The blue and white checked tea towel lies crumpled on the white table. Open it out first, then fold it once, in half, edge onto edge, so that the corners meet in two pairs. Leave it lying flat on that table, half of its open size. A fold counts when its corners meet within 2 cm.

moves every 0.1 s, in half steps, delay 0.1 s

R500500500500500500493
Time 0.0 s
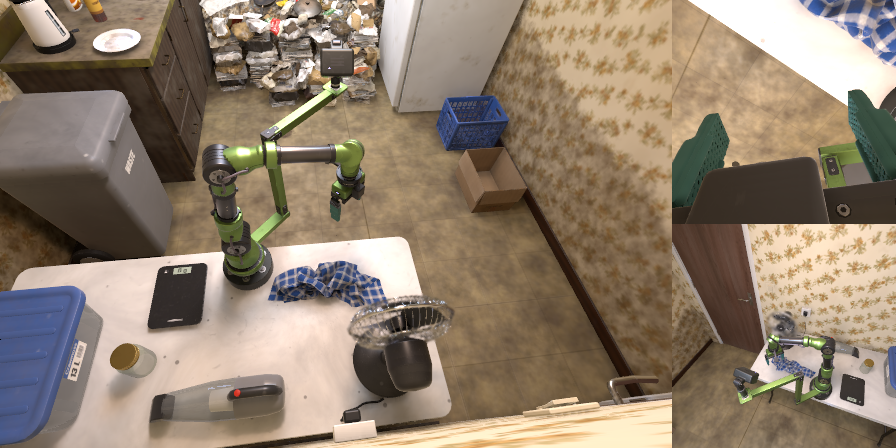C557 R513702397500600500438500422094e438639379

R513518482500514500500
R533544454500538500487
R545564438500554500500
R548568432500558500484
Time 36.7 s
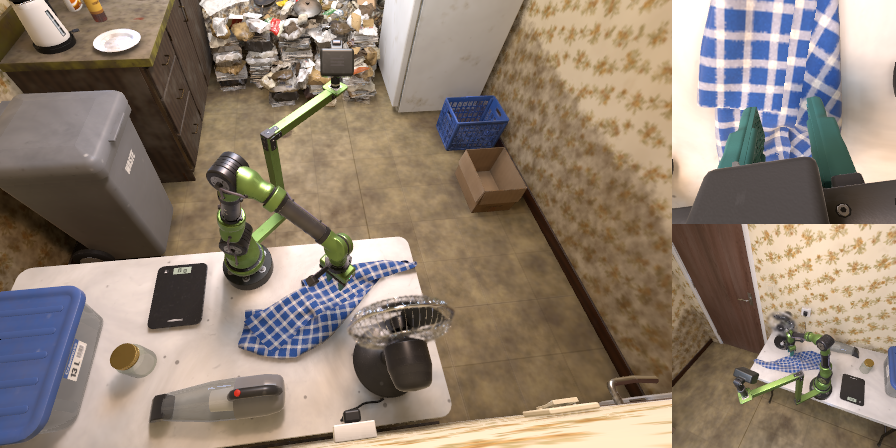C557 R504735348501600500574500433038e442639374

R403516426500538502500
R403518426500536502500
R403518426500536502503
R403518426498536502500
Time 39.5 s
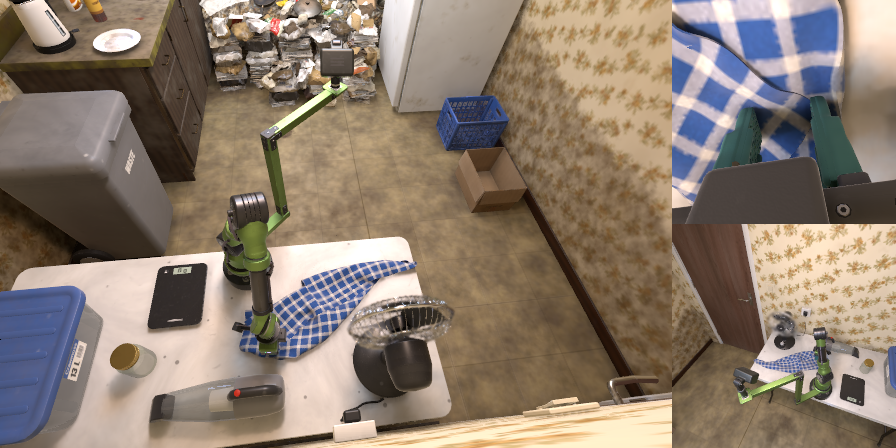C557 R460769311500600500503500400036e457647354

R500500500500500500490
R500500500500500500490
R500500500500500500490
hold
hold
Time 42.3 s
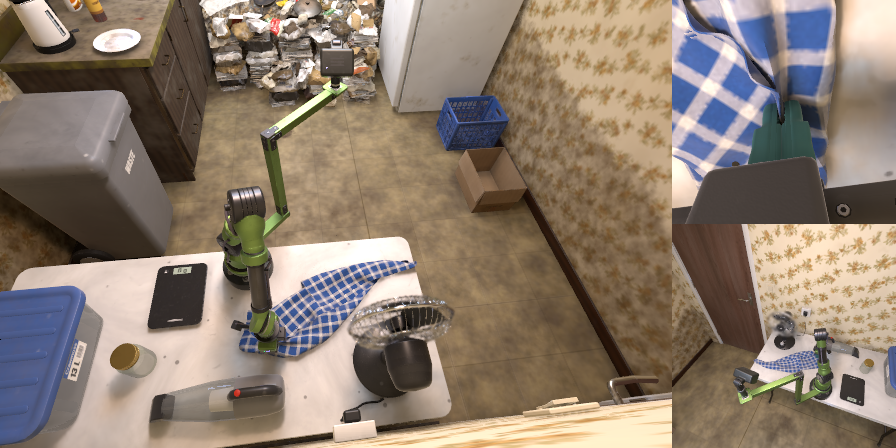C557 R460767311500600500503500400004e456646355

R500502500500500500500
hold
hold
R500502500500500500538
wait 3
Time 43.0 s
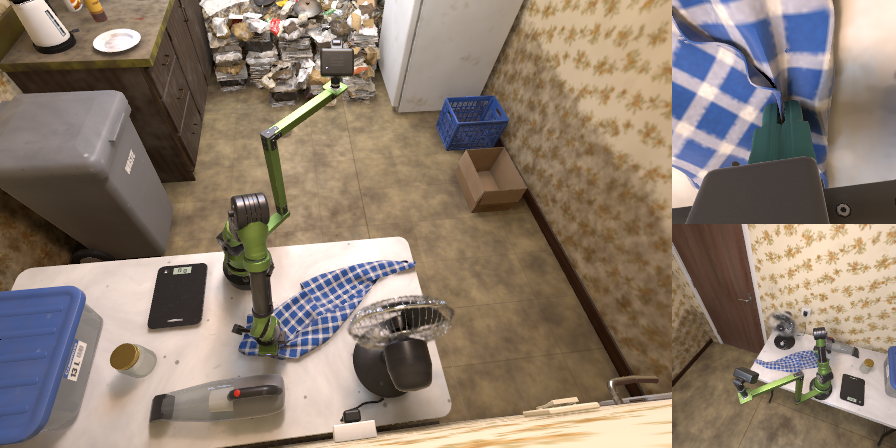C557 R460768310500600500503501400004e457647354

hold
hold
hold
hold
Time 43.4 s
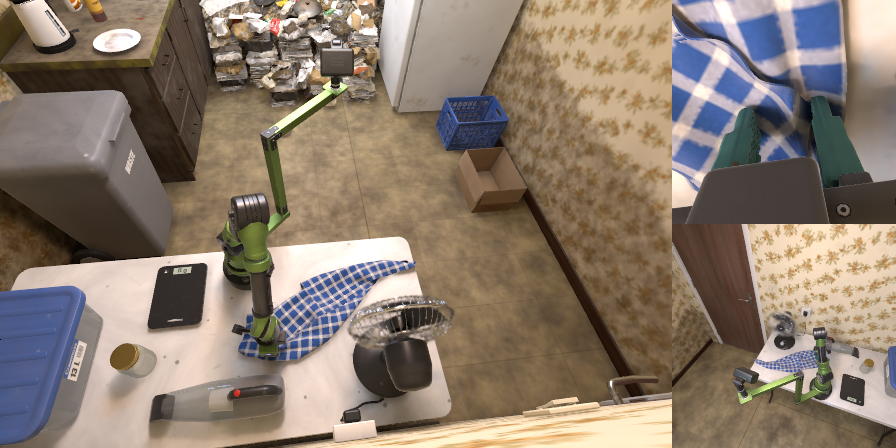C557 R460768310500600500503500400042e457647354

R500494500
R498472500
R494450501
R488440500
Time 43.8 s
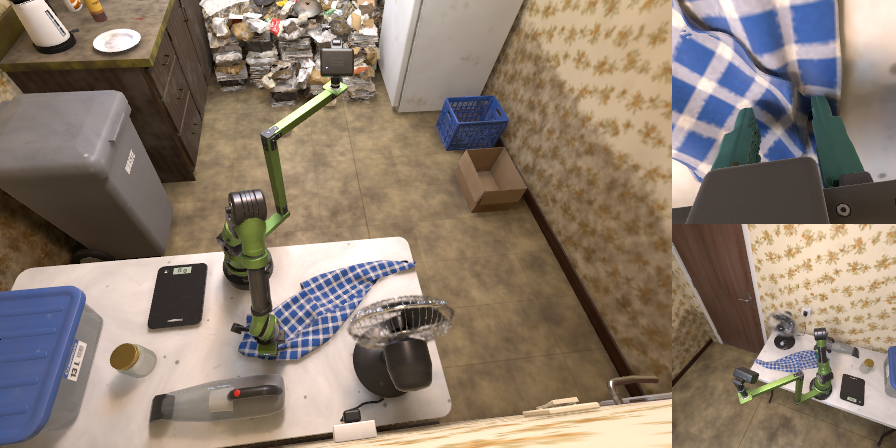C557 R459763310500600500503500400042e454644358

R482444500
R486466498
hold
hold
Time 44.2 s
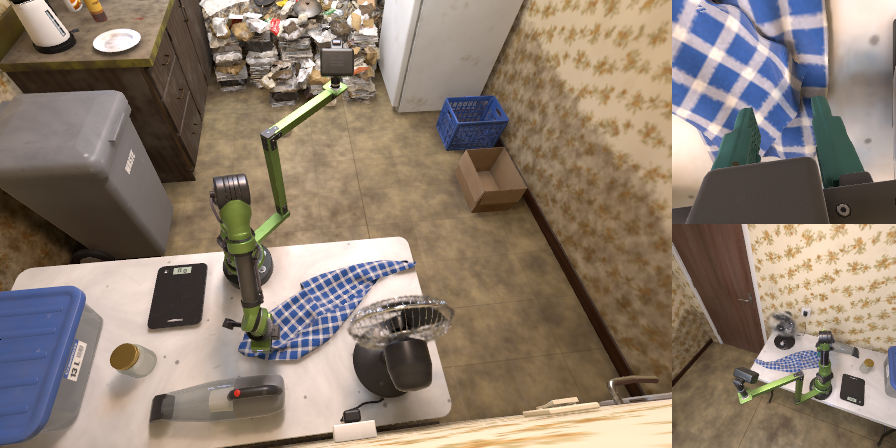C557 R457755310500600500503500400042e447642362

R500500500
R502504498500500500494e510502499
R513524492e534512485
R520544487e551522467
R515548490
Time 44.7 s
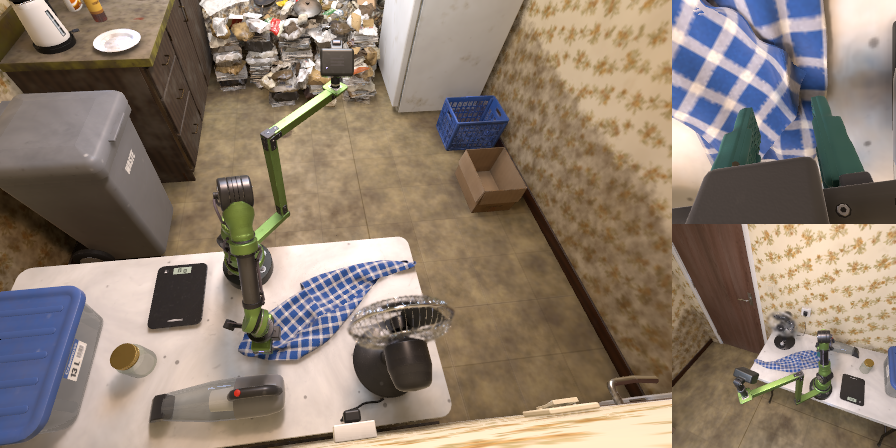C557 R458757309500600500503500400042e450643361

R507538495
R502528498
R500520500
R500510500
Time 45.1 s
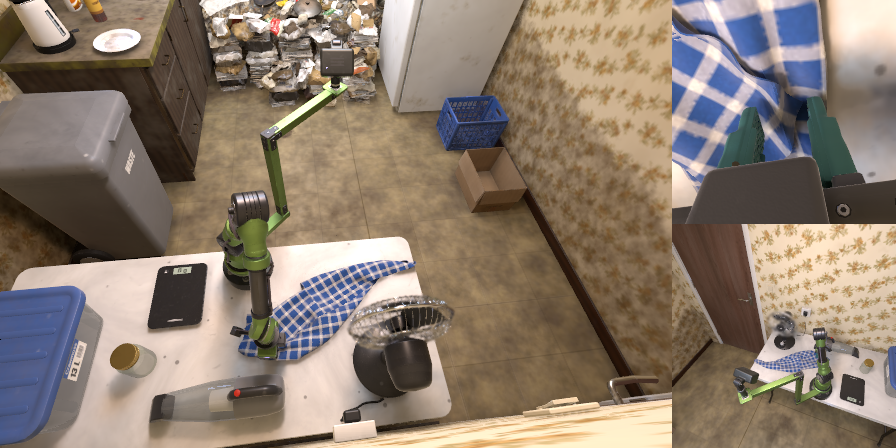C557 R460766307500600501503501400036e457647355

hold
R500500500
R500500500500500500464
hold
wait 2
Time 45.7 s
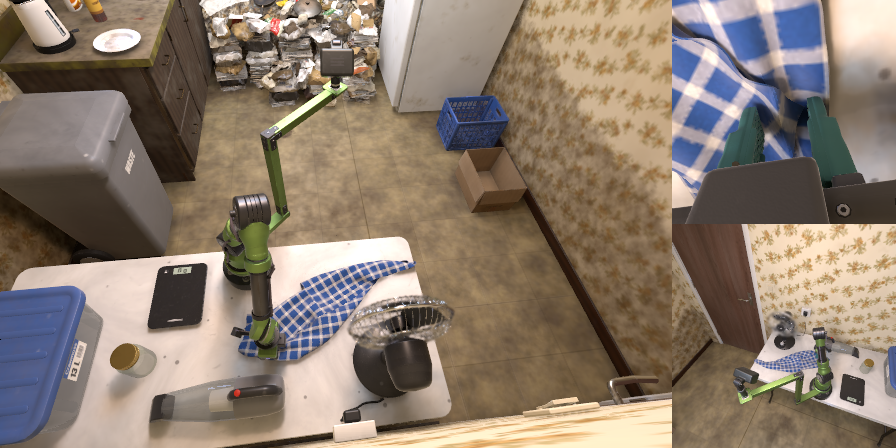C557 R460767307500600500503500400036e458647354

hold
hold
hold
hold
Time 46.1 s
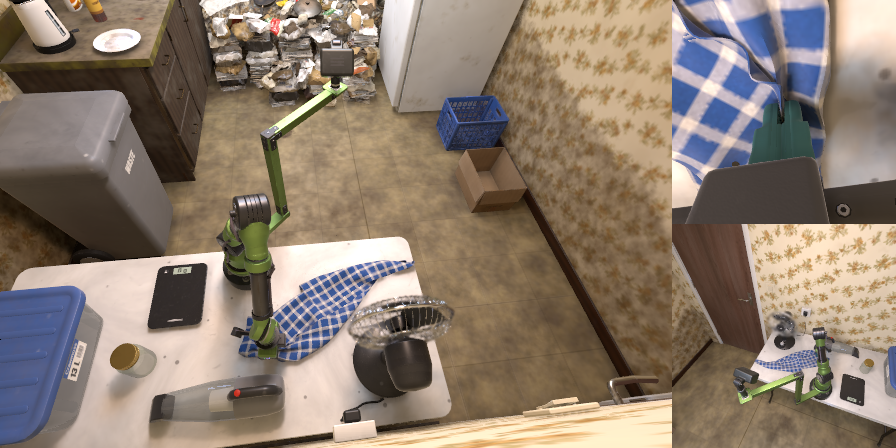C557 R460767307500600500503500400003e458647354

R499492506
R498476514
R500462518
R498458518
R498468516
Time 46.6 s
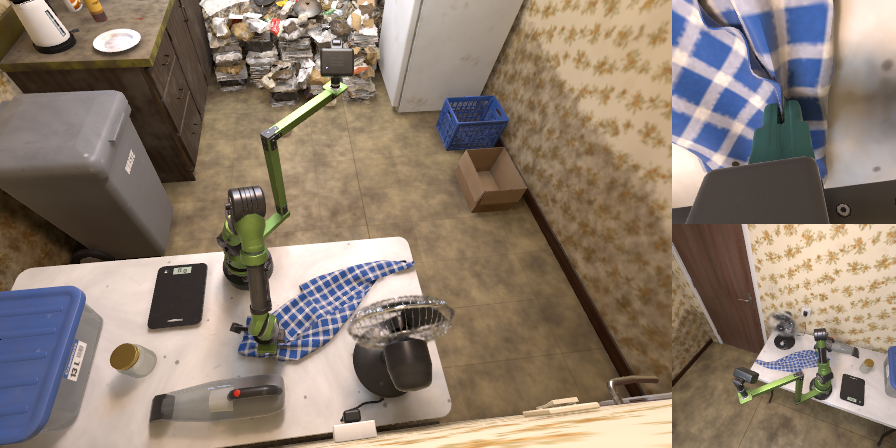C557 R460762310500600500503500400003e454644358

hold
R500498502
hold
hold
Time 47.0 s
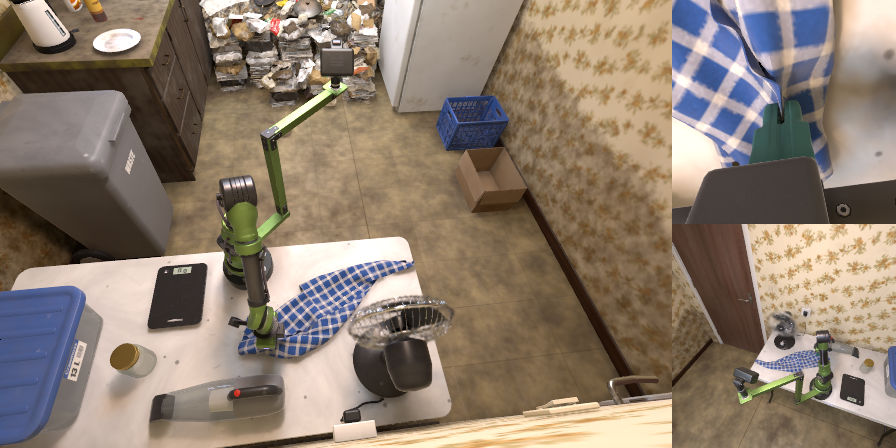C557 R459758312500600500503500400003e450642362

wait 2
R501526494
R501550490
R501552492
R501536494498500500511
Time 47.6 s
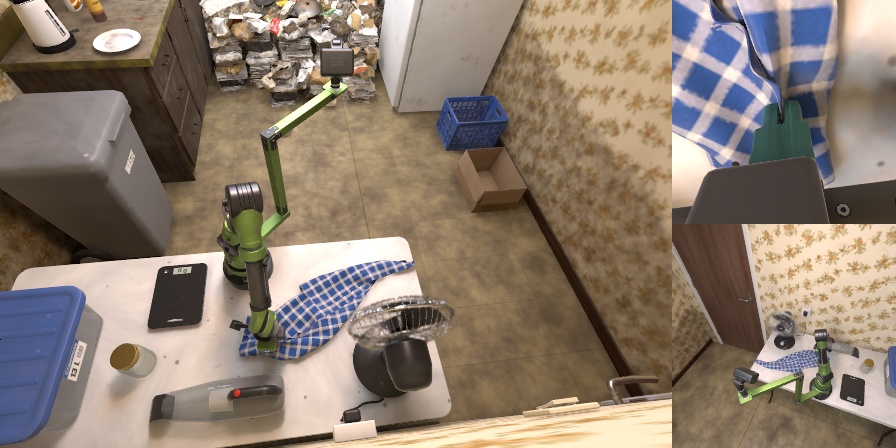C557 R460765310500600501503501400003e457646356

R500520498
hold
hold
R500498498500500498514
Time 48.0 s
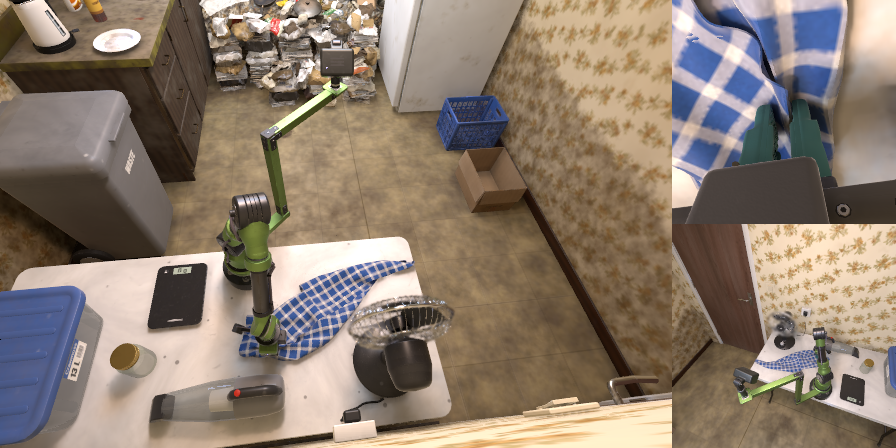C557 R460769310500600500503500400014e458647354

R501498494
R501500490500500500514
R502500488
R502494488
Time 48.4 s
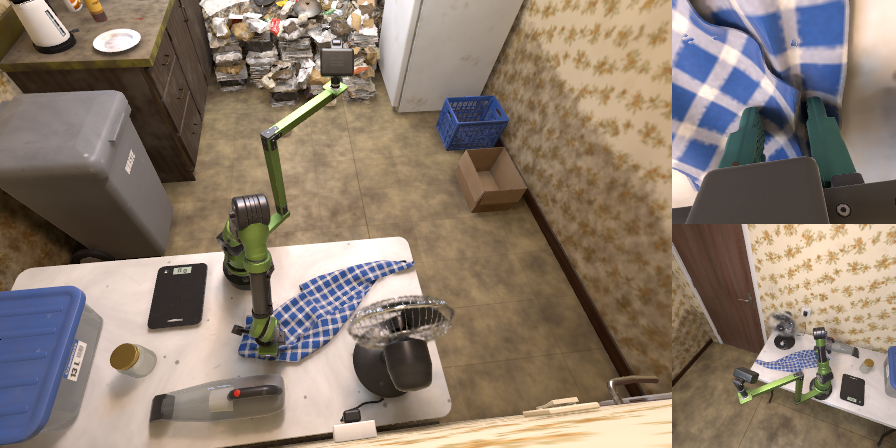C557 R460769309500600500503500400042e458647353

R500466498500502500500
R499440508500506500505
R499450510500526500500e478480543
R499476508500548500505
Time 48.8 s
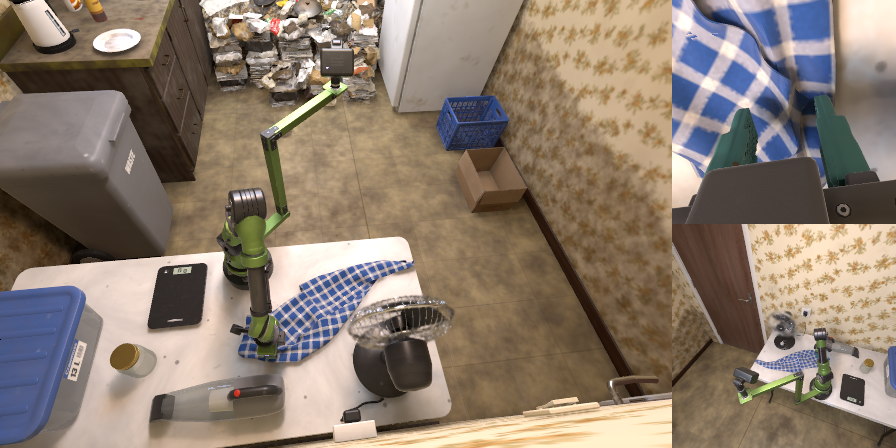C557 R460762308500600500501500400047e454645358

R499490508500560500500
R499490508500560500505
R499490506500560500500
R499490506500560500504
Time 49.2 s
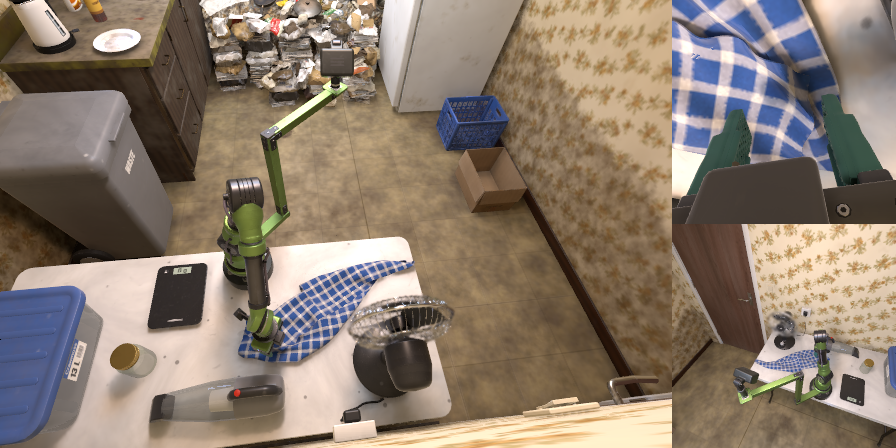C557 R460758310500600500458500409057e454643363

R499490508502560500500
R499490510502560500505e508500517
R499490510500560500500e507500519
R499492510500560500505e505500519
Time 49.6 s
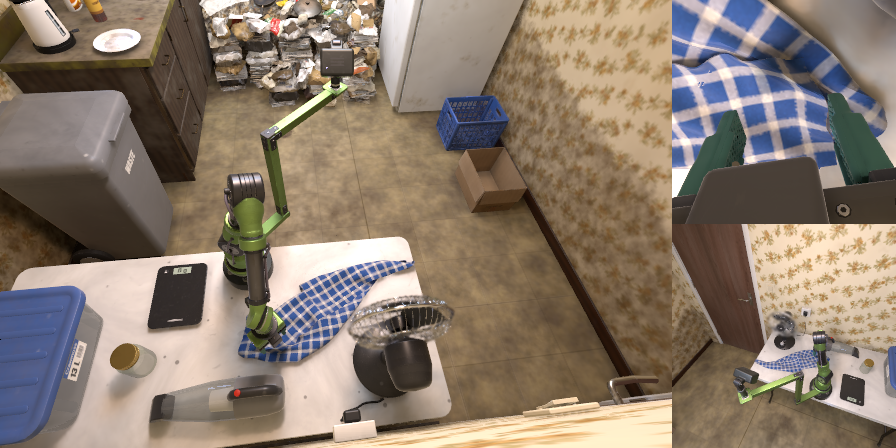C557 R459756311500600500427500432066e454643366

R499492508500560500500e504500517
R499490508500560500504e506500517
R499490510500560500500e507500519
R499492510500556500500e509502519
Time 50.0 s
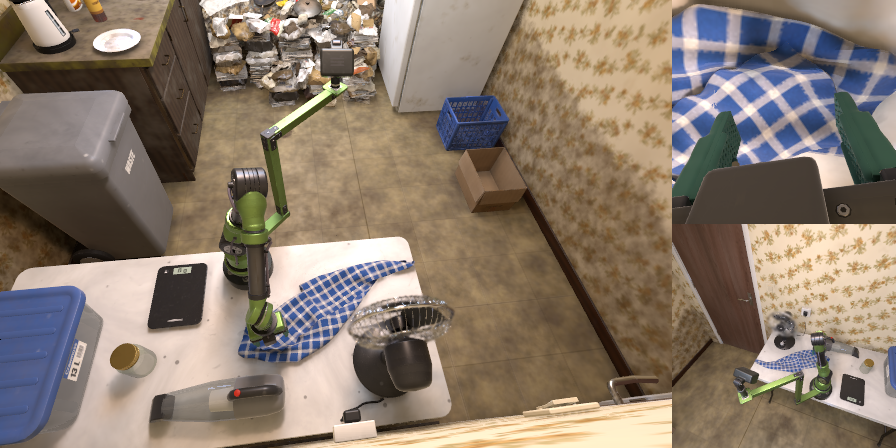C557 R459754313500600500404500471075e455643370

R499494504500534500500e509502511
R500498502500512500500
R500500500
hold
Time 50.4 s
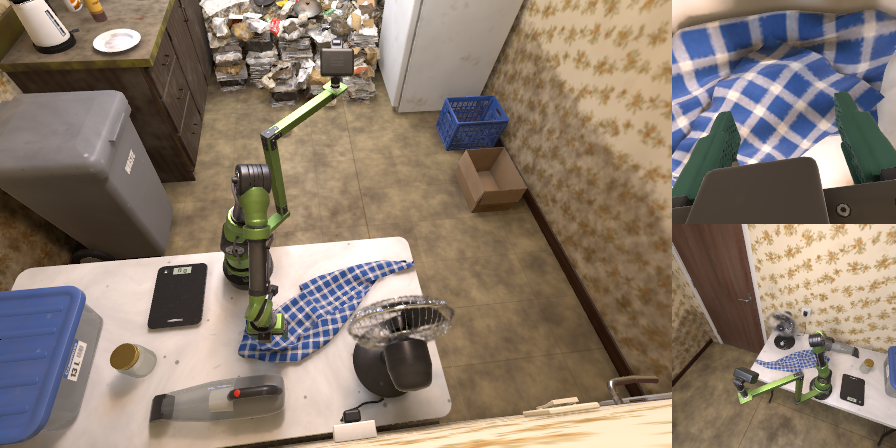C557 R459753315500600500400500497075e457643372

R500500500500496500495
R501504496500476500500
R499508494500454500489
R499510492500444500500
